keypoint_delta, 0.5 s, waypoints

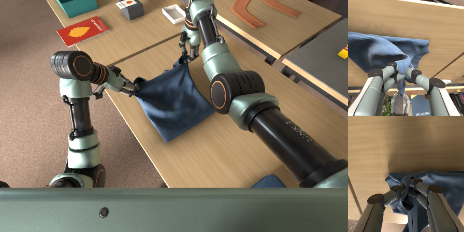R 54 478 559, -8 99 7, 59 10 -80, 0, tips 0 -6 144, 12 5 145, -12 7 146. L -156 478 403, 39 82 41, -63 -8 77, 0, tips 0 6 143, 12 -8 146, -12 -8 146. Base. Head 0 60. Camera 1396, 0 87 50, 100 0 0

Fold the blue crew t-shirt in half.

R499501502500500500500500500t500509495i500495497m500491496 L498501502t500493497i500507497m500507497 B501500500 E500500
